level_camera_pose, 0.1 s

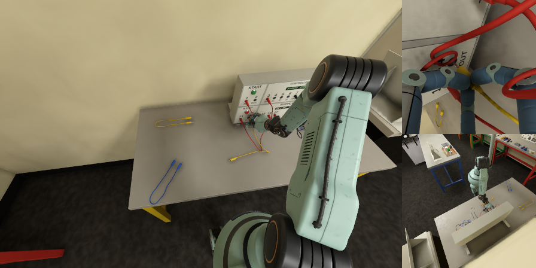R 298 698 586, -29 68 67, -14 66 -73, 6, tips 0 -8 130, 12 4 133, -12 5 134. Base. Head -9 54. Camera 762, 0 81 58, 100 0 0
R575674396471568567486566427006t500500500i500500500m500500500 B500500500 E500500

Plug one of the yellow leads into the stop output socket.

R574674398471568567486566426000i491498494m508498494 E501500
